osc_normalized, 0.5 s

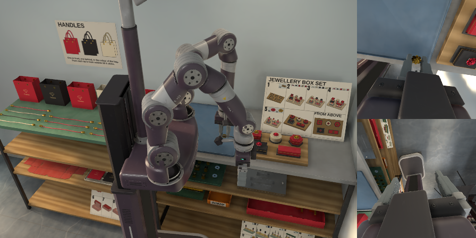R 329 -118 251, 0 0 -100, 0 -100 0, 94. L 255 315 94, -1 0 -100, 99 -15 -1, 25. Base. Camera 283 -1033 1122, -15 81 -57, 99 15 -6

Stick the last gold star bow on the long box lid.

[0.003, -0.002, -0.001, 0.000, 0.000, 0.000, -1.00, 0.649, -0.076, 0.012, 0.001, 0.001, -0.012, 0.57, 0.000, 0.000, 0.000]
